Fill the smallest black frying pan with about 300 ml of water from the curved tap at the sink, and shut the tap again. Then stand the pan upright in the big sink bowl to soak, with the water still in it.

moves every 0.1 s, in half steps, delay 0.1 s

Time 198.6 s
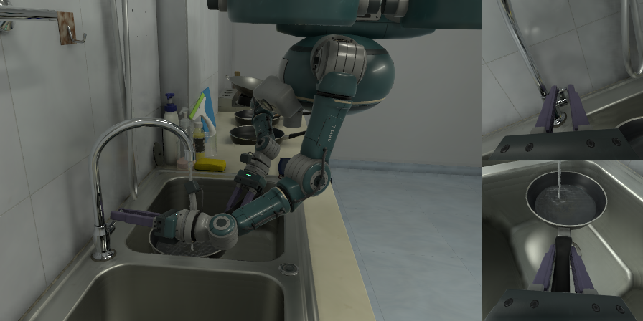C521 R495631476456572446422500563028e522565559 L436600429403497522521526594021e539579439

hold
hold
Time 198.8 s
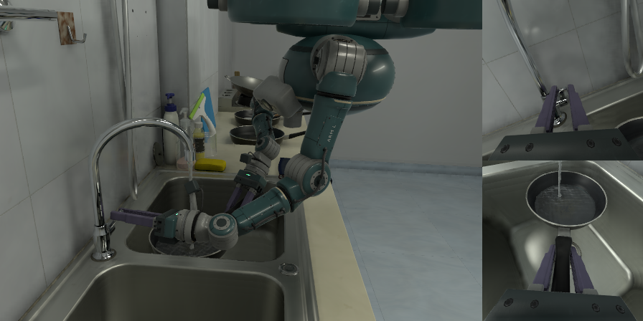C521 R495631476456572446422500563028e522565559 L436600429403497522521526594021e539579439

hold
hold
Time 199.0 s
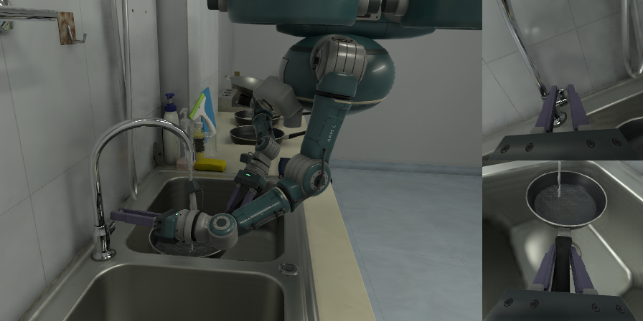C521 R495631476456572446422500563028e522565559 L436600429403497522521526594021e539579439

hold
hold
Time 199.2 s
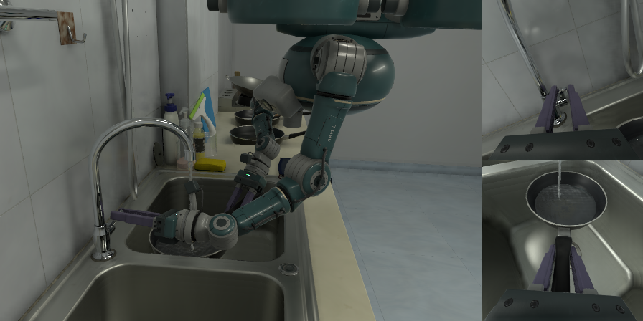C521 R495631476456572446422500563028e522565559 L436600429403497522521526594021e539579439

hold
hold
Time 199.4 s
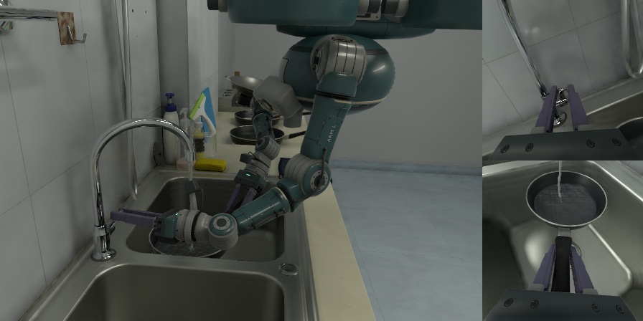C521 R495631476456572446422500563028e522565559 L436600429403497522521526594021e539579439

hold
hold
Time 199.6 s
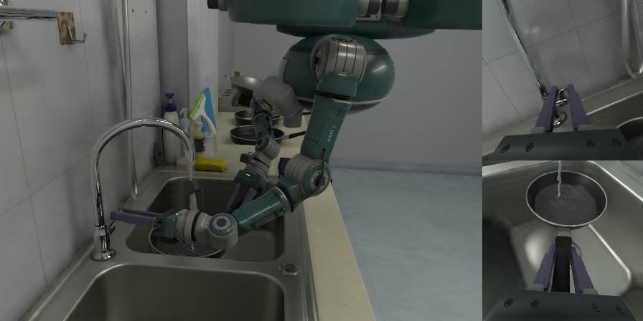C521 R495631476456572446422500563028e522565559 L436600429403497522521526594021e539579439

hold
hold
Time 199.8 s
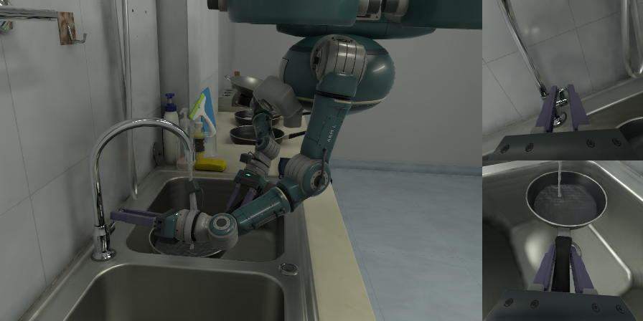C521 R495631476456572446422500563028e522565559 L436600429403497522521526594021e539579439

hold
hold
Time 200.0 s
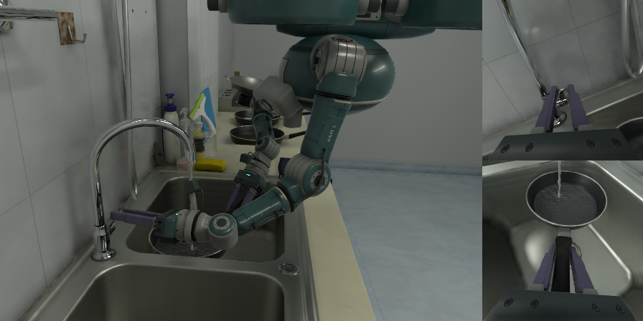C521 R495631476456572446422500563028e522565559 L436600429403497522521526594021e539579439

hold
hold
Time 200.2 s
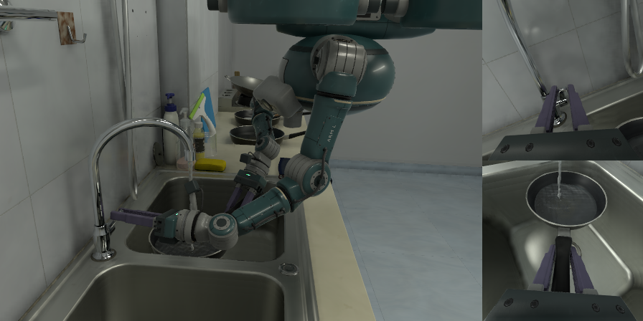C521 R495631476456572446422500563028e522565559 L436600429403497522521526594021e539579439

hold
hold
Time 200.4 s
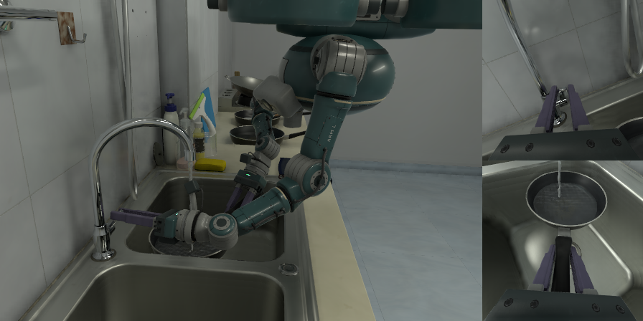C521 R495631476456572446422500563028e522565559 L436600429403497522521526594021e539579439

hold
hold
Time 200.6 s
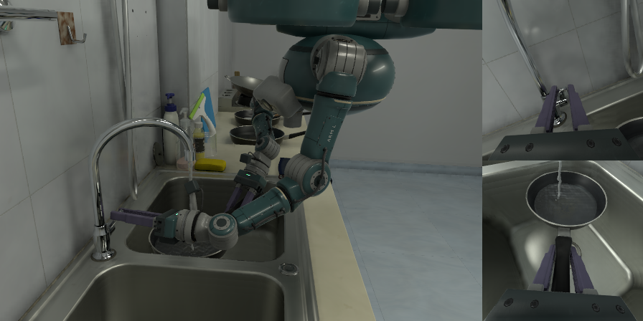C521 R496631476456572446422500563028e522565559 L436600429403497522521526594021e539579439

hold
hold
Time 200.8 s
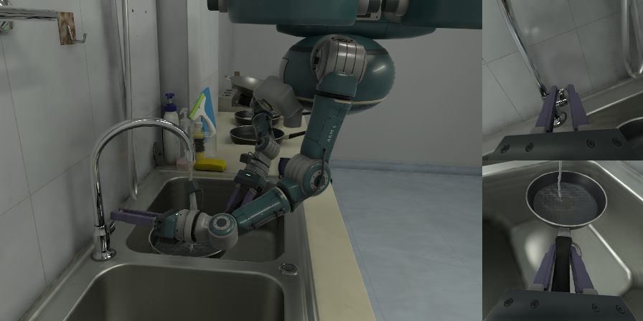C521 R496631476456572446422500563028e522565559 L436600429403497522521526594021e539579439

hold
hold
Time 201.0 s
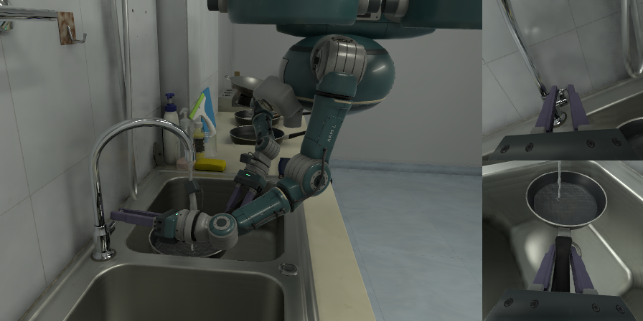C521 R496631476456572446422500563028e522565559 L436600429403497522521526594021e539579439

hold
hold
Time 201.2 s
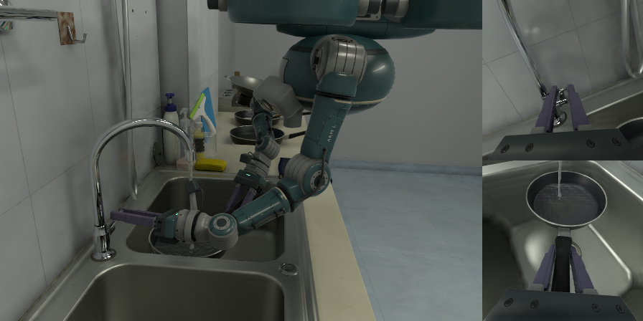C521 R496631476456572446422500563028e522565559 L436600429403497522521526594021e539579439

hold
hold
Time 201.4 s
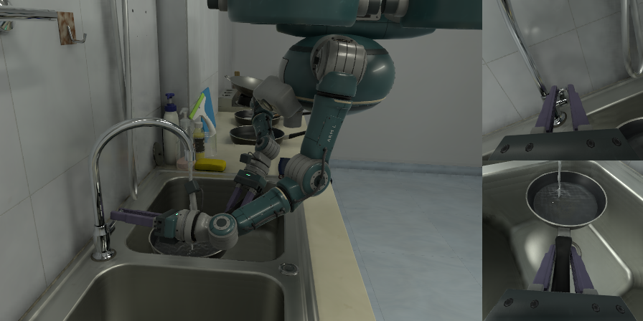C521 R496631476456572446422500563028e522565559 L436600429403497522521526594021e539579439

hold
hold
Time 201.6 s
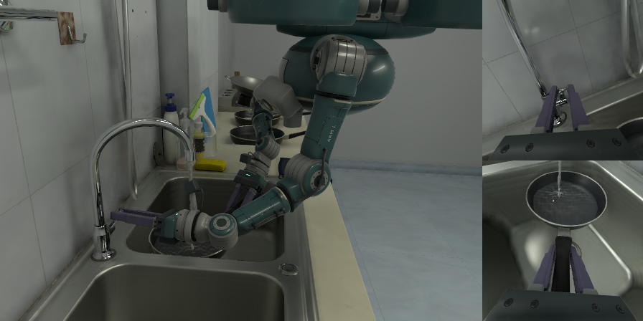C521 R496631476456572446422500563028e522565559 L436600429403497522521526594021e539579439

hold
hold
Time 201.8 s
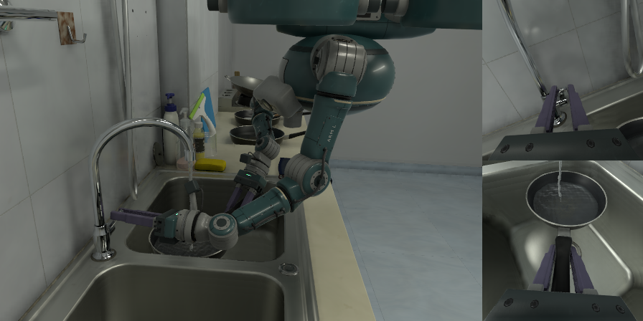C521 R496631476456572446422500563028e522565559 L436600429403497522521526594021e539579439

hold
L498502499499500488500
